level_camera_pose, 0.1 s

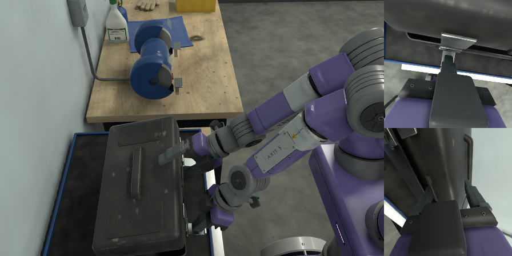R -44 726 586, -80 59 -4, -59 -81 -3, 79. L 21 815 466, -48 88 -2, -5 0 100, 0. Camera 1882, 0 70 71, 100 -1 0
R489682396420559496441419497079 L505704367452588498495500600000

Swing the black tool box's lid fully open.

R488678397415553496447415497078 L505705367452588498495500600000
